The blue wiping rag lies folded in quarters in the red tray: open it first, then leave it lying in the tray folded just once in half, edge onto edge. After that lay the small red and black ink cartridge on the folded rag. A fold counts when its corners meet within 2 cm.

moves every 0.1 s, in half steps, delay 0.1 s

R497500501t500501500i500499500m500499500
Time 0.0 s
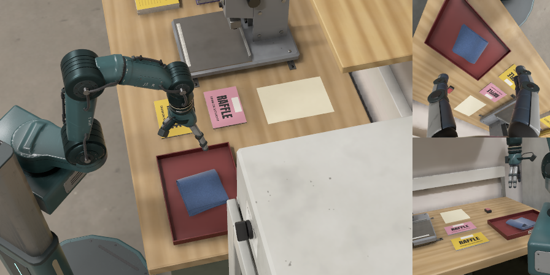C554 R472865518500600500416500555106t500437622i510562623m490562623e420787504

R505510498500506500500t500509500i500491500m500491500
R516526493500514500500t500512500i500488500m500488500
R527544487502522501500t500511499i500489499m500489499
R534556483502528501500t500508499i500490499m500490499
R540564481502532501500t500507500i500489500m500489500
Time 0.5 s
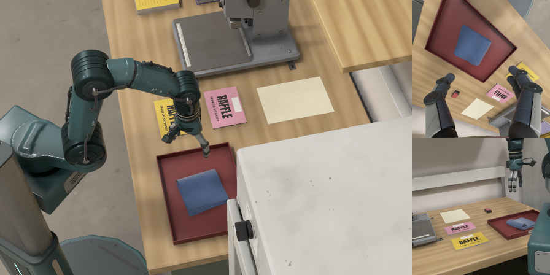C554 R476872516499600501424499565087t500449622i510550623m490550623e425788505

R542568480500536500500t500506500i500495500m500495500
R540566479500536500500t500506500i500495500m500495500
R538562480502532501500t500500501i500499500m500499500
R534556483502528501500t500505501i500491500m500491500
R529548486501526498500t500501500i500499500m500499500
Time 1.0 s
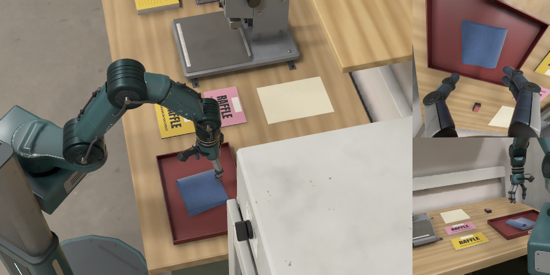C554 R487891511498600503448496585072t500455623i510542623m490542623e443796505

R522540487501522498500t500504499i500497500m500497500
R517532489500516500500t500501499i500502500m500502500
R513520494500510500500i500502500m500502500
hold
R498500499499502497500
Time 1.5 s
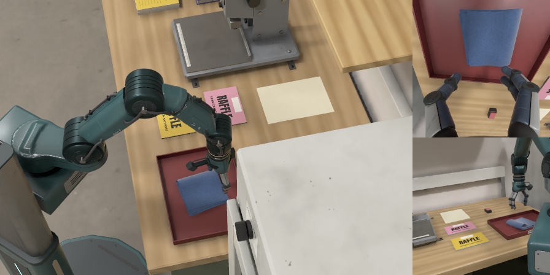C554 R493900508498600504462496592067t500459622i510539623m490539623e452803504

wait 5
R497498501
hold
hold
R497502501500498500500
R495518502500494500500
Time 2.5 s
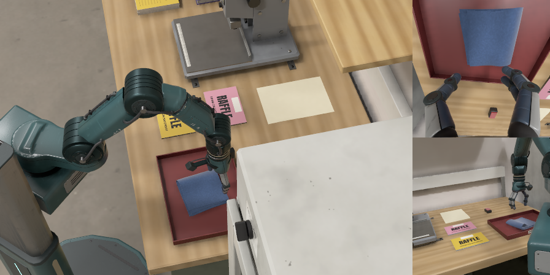C554 R493900508499600503462497593067t500459622i510540623m490540623e452803504

R494536504500492500500
R494546504500492500500
R495548502500492500500
R497542501
R497534501
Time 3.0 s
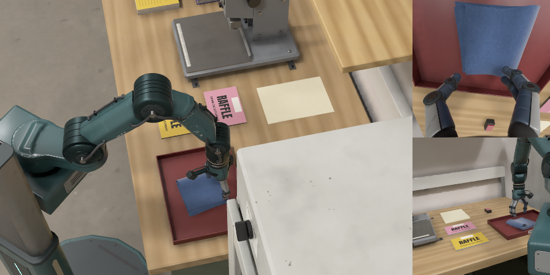C554 R492911509498600503456496590067t500459622i510540623m490540623e456808505

R497526501
R497518501
R497510501
R498502499
hold
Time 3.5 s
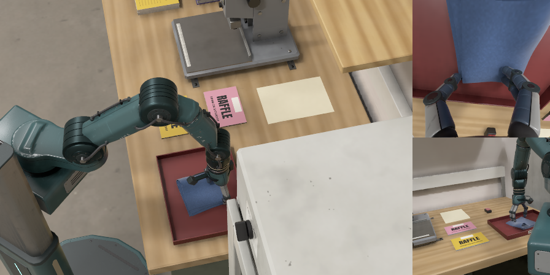C554 R492916509498600503456496590067t500459622i510540623m490540623e460812505

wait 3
R497502501
hold
R497502501
hold
hold
R497504501
hold
hold
R498502499
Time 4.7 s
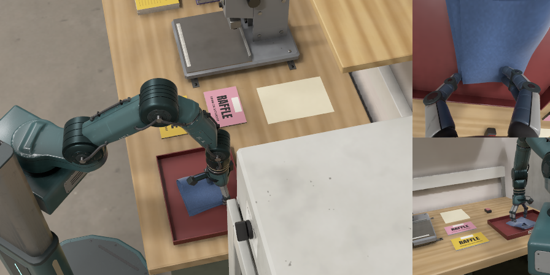C554 R492916509498600504456496590067t500459622i510540623m490540623e460813505

Rt500504500i500495501m500496500
Rt500510500i500494500m500492500
Rm500495500
Rt500502500m500495500
Rt500503500i500494500m500495500
hold
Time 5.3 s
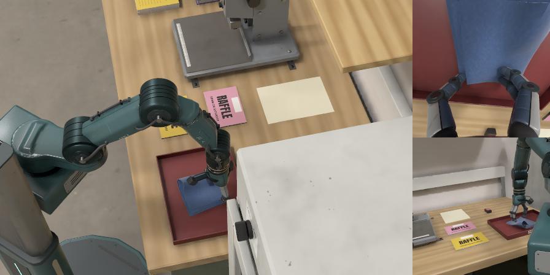C554 R492916509498600503456496590055t500466622i510537623m490534623e460813505

R497502501i500495501
Rt500501500i500499501m500499500
Rt500511498i500491500m500492499
Rt500520495i500484498m500485497
Rt500520495i500483498m500484497
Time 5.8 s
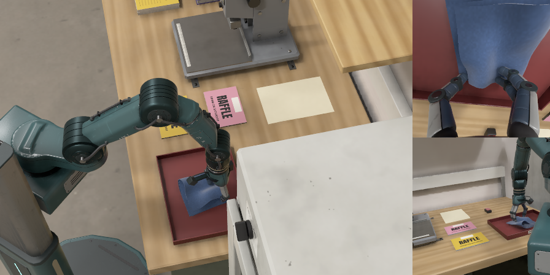C554 R492916509498600503456496590043t500473622i510532623m490528623e460813505

Rt500511497m500490498
Rt500503501m500495500
Rt500499502i500497501
Rt500497502i500499501m500500501
Rt500497502i500500502m500501502
Ri500501501
R500502500
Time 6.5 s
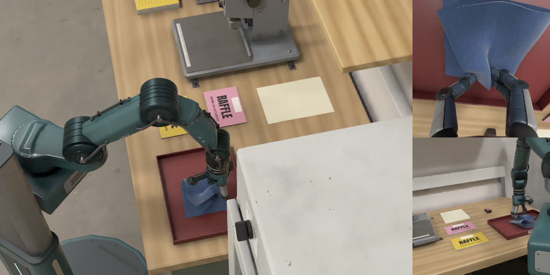C554 R492917509498600503456496590019t500484621i510519622m490516622e460813505

hold
Rt500504499i500497500m500497499
Rt500514494i500489497m500489496
Rt500523489i500481494m500482493
Rt500523487i500480493m500481492
Ri500484494m500483493
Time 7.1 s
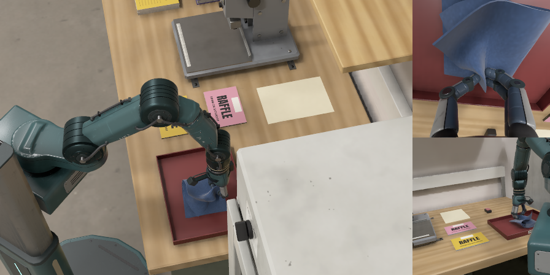C554 R492917509498600503456496590003t500492618i510511620m490509620e460813505

Rt500519489
Rt500520488i500484493
R497500501m500484492
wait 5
R498500489500502500500
R501500477500506500500
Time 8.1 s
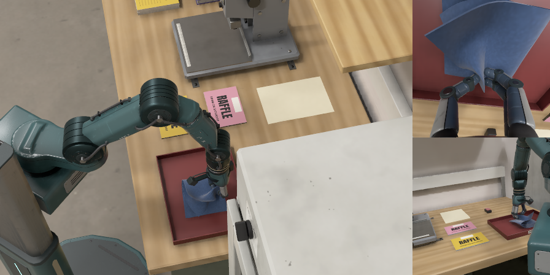C554 R492917508498600503456497590002t500493619i510510620m490508620e460813505

R501500470500508500500m500483492
R502500467500510500500
R501500464501510498500
R500500466501510498500
R500500472500508500500
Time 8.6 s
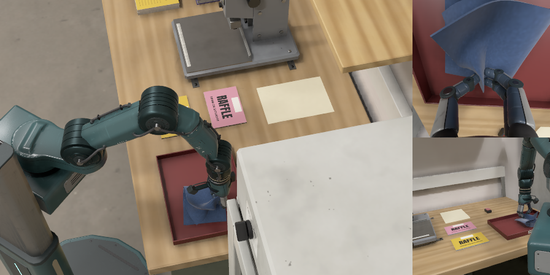C554 R493917500499600503464497593002t500493619i510510620m490508621e460813500

R502498479500506500500t500521488
R498484493494504498500
R496466509489502496500
R492452527482500495500t500521487i500483493
R490448537479500494500m500482491
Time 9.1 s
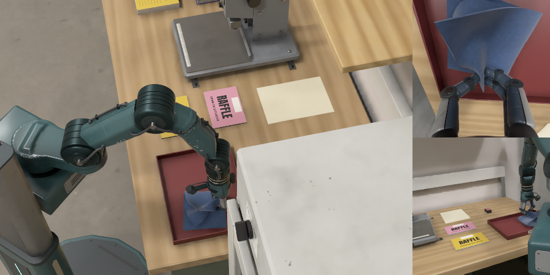C554 R493912497501600498468502595002t500493619i510510621m490508621e458810499

R488454547475500492500i500483492
R487464555473500492500i500483492
R487478561471500491500t500522486
R484494563469500490500
R485510561468500490500i500483492
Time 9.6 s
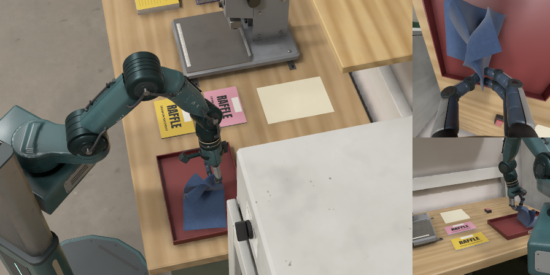C554 R490902511509596474468528591002t500493620i510510621m490508621e451802516

R486524559468500488500
R489532551474500490500
R489534541479500492500
R492532527487500495500
R493526517491502496500
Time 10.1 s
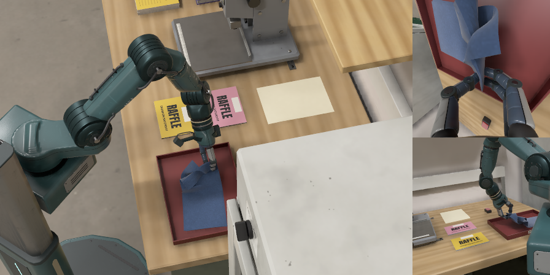C554 R487910525517586451471552581002t500492620i510509621m490507621e453810537

R495514509i500483492
hold
R498498499
hold
hold
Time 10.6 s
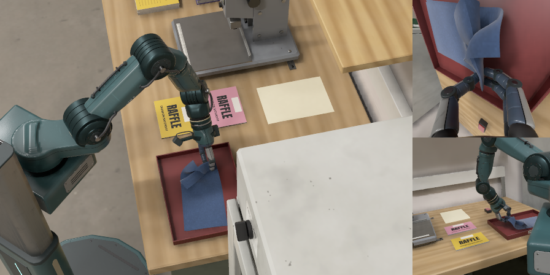C554 R487912526517584449472554579002t500492620i510509621m490507621e454814542

hold
hold
hold
hold
hold
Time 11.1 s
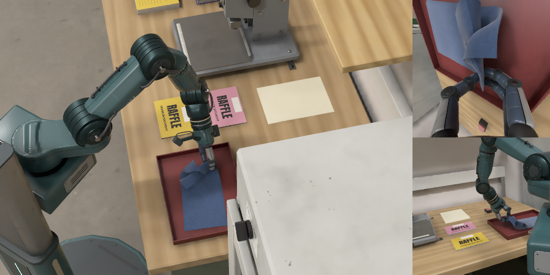C554 R487912526517584449472554579002t500492620i510509621m490507621e454814542

hold
hold
Rm500482491
hold
hold
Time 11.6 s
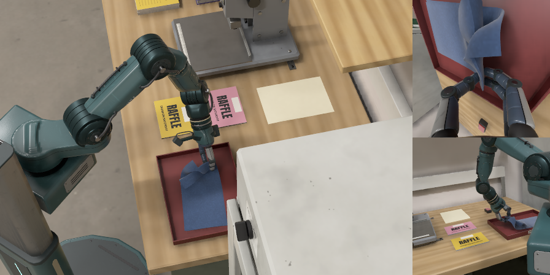C554 R487912526517584449472554579002t500492620i510509621m490507621e454814542

hold
hold
hold
hold
hold
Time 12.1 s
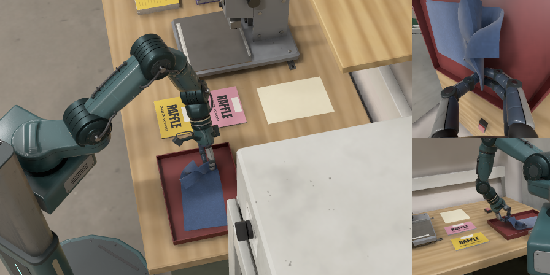C554 R487912526517584449472554579002t500492620i510509621m490507621e454814542

hold
hold
hold
hold
hold
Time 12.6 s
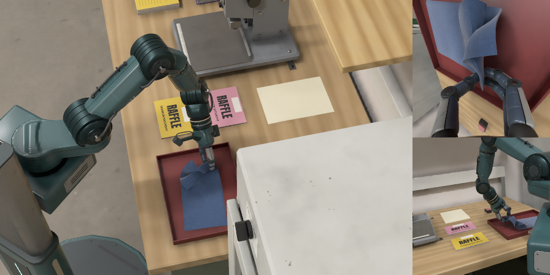C554 R487912526517584449472554579002t500492620i510509621m490507621e454814542

hold
hold
hold
hold
hold
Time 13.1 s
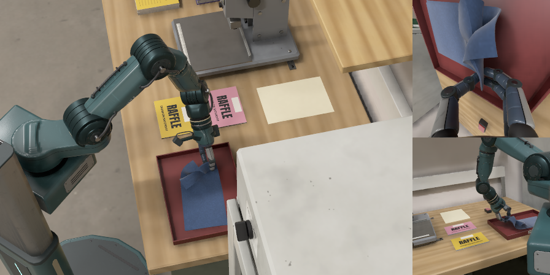C554 R487912526517584449472554579002t500492620i510510621m490508621e454814542

hold
hold
hold
hold
hold
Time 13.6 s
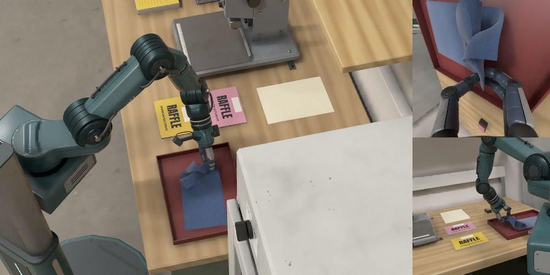C554 R487912526517584449472554579002t500493620i510510621m490508621e454814542

Ri500482491
hold
hold
hold
hold
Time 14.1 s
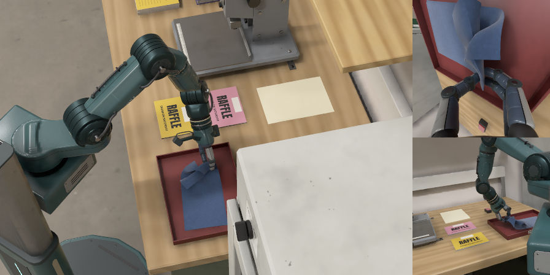C554 R487912526517584449472554579002t500493620i510510621m490508621e454814542

hold
hold
R497496503t500521487i500483492m500483491
R496492509t500509495i500494497m500494497
R496492511t500489501i500510501m500511501
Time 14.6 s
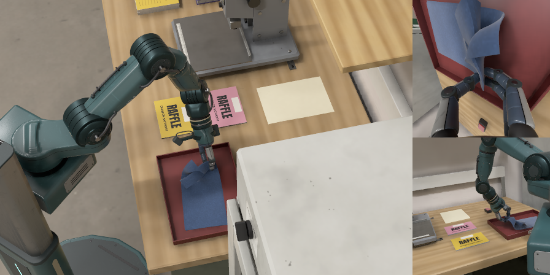C554 R487912527517584449472554579002t500493620i510510622m490508621e454814542

R496492511t500478503i500519502m500521502
R496492509t500476502i500520501m500522501
R496492509t500484502i500514501m500515501
R494492510t500494500i500506500m500506500
R494488510
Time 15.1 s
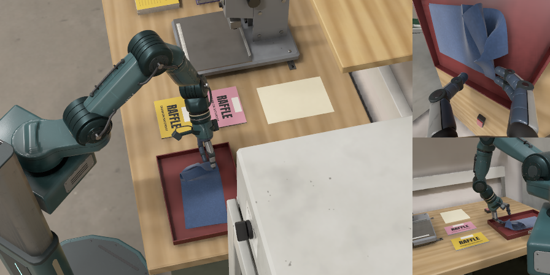C554 R486910530517584449473554579045t500470622i510529623m490529623e453812544

R492474516
R490460520502500501500
R491454512510502502500
R492452493519504505500
R495458474527506508500
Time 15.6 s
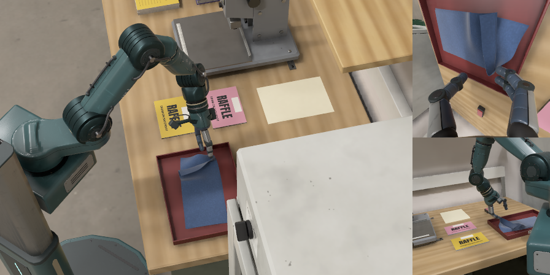C554 R484900533515588455473547584046t500470622i510530623m490530623e447804540

R497468464531506508500
R498472461531508508500
R500474461531508510500
R499476463529506509500
R499476465528506506500
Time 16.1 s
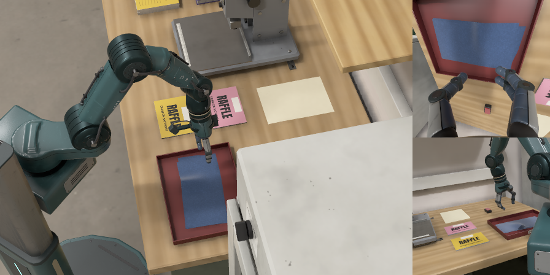C554 R484892524506598481476519595046t500470622i510530623m490530623e442796522

R498478471524504505500
R499482476519504505500
R497486480516504504500
R498490484514502503500
R497494490
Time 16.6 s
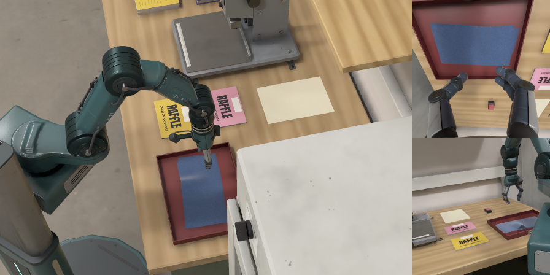C554 R484888518501600499479501598046t500470622i510530623m490530623e440794511

hold
hold
hold
R482520502500502500500t500492500i500508500m500508500
R468542500502506501500t500486500i500514500m500514500
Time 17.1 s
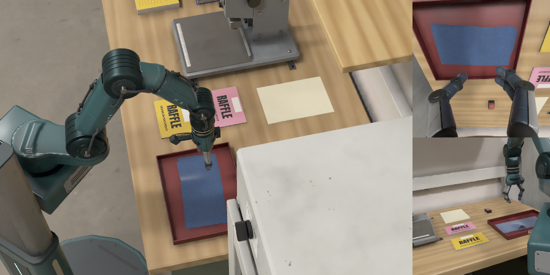C554 R483890517501600500480500598048t500468622i510531623m490531623e441794511

R457560500501508503500
R452568501499508502500
R456568502500506500500
R465564501500506500500
R475556499
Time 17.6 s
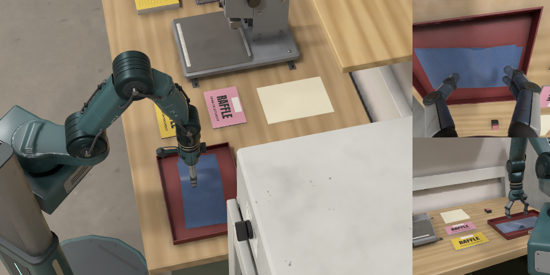C554 R472908518499600500486500599073t500456622i510543623m490543623e448799513

R483548500
R491536501
R496526500
R498512499
R498502499
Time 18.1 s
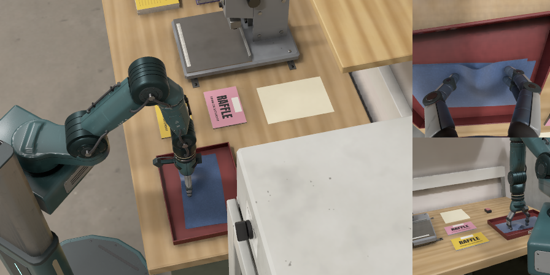C554 R470917518499600500486500599073t500456622i510544623m490543623e454805514

hold
hold
Rt500499500
hold
R497502501
hold
hold
Rm500501500
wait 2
Rt500490500i500509500m500510500
Rt500488499i500511500m500512500
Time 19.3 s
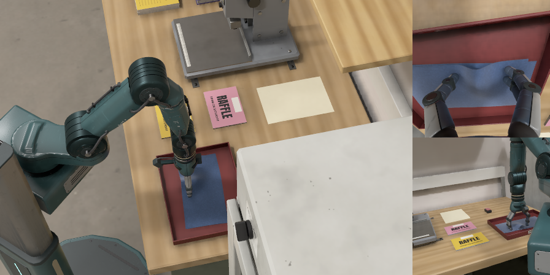C554 R470917518500600500487499599077t500454622i510545623m490545623e454805515

Rt500487498i500512499m500513499
Rt500491498i500506499m500509499
Rt500494499i500500499m500507499
R500500500t500496499i500498500m500505499
Rt500498500m500503499
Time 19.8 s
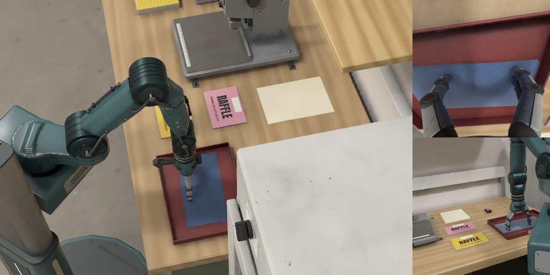C554 R470917518499600500487499599100t500442621i510554623m490556623e454805515

R497502501m500501499
Rt500507502i500496501m500498501
Rt500513503i500493502m500493502
Rt500518503i500489502m500489503
Rt500518503i500487502m500487503
Rt500514501i500490501m500490502
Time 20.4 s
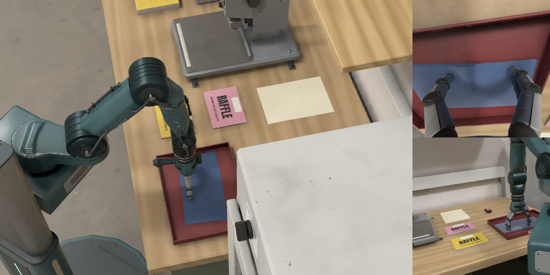C554 R470917518500600500486500599089t500448623i510550624m490554624e454805515

Rt500509501i500495501m500494501
Rt500504500i500499500m500498500
Rt500500499i500500499m500499499
R500490500t500498499i500501499m500500499
R500472500m500499499
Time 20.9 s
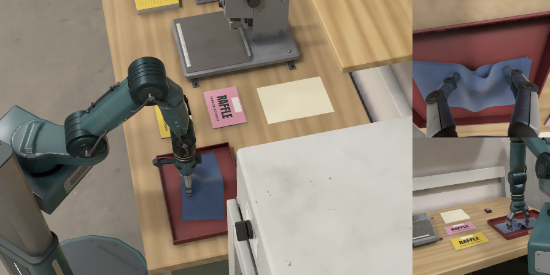C554 R470917518500600500486500599074t500457623i510543624m490548625e454805515

R507452498t500492499i500507499m500503499
R519436496500498500500t500490499i500509499m500505499
R523444496500496500500
R511472498i500505500
hold
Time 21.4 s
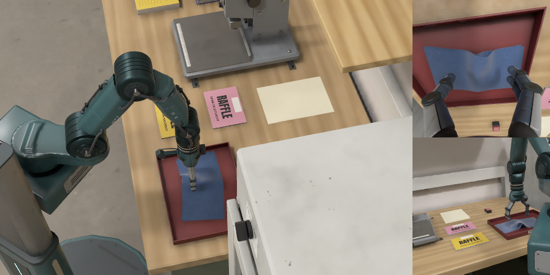C554 R474904517500600500485499599090t500447622i510551623m490551623e446797512

Rm500501500
R500494500
R503478499
R507464498
R520458497500496500500
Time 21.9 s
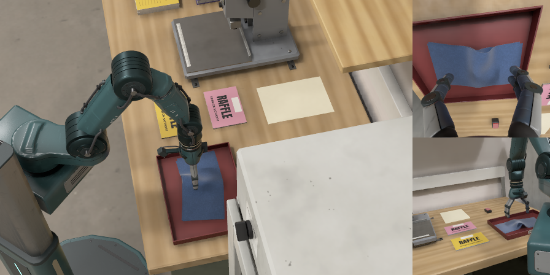C554 R475902517499600500485500599092t500446622i510553623m490553623e444796512

R531460497500494500500
R534464496501494498500
R530470495498496499500
R527476496498496499500
R520482499
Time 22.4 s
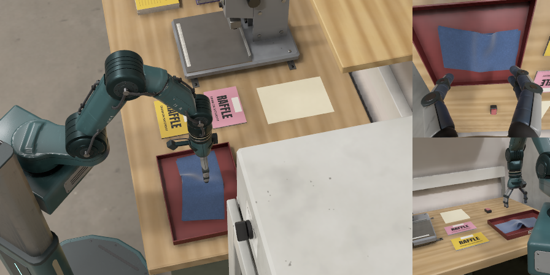C554 R484891516500600500480500598092t500446622i510553623m490553623e442795510

R509490499
hold
hold
R492512488501502498500t500503500i500499500m500498500
R486528475501506498500t500511500i500490500m500490500
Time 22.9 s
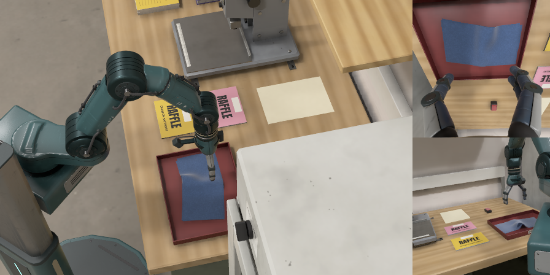C554 R486889515500600500480500598092t500446622i510553623m490553623e442795510

R484534468500508500500t500513500i500489500m500488500
R485534466500506500500i500489500m500488500
R485536466500506500500t500506500i500489500m500488500
R483536467500508500500i500489500m500488500
R484536468500508500500t500504500i500488500m500489500
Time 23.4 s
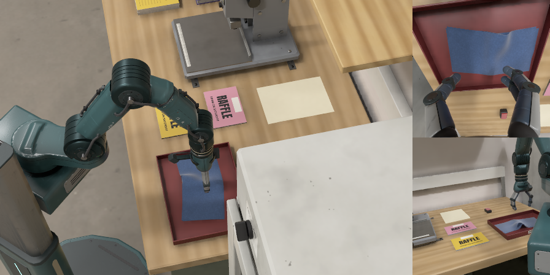C554 R483898507500600500485500599066t500459622i510540623m490539623e446797506

R486538471500508500500t500506500i500495500m500495500
R487540473501508498500t500508500i500495500m500496500
R487542478499506497500t500509500
R491540484t500505500i500492499m500493499
R495536492i500498500m500499500
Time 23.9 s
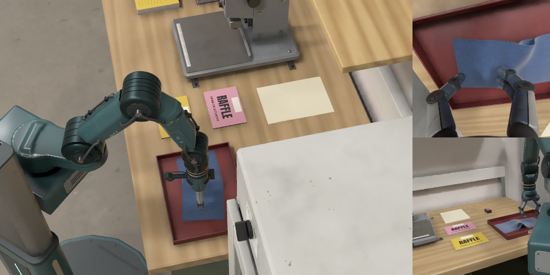C554 R479910499501600500493500600048t500467622i510530623m490529623e451802500

R497528497500500500500t500506499i500495499m500496499
R500520500t500502500i500502500m500502500
R499512502
hold
Rt500499501
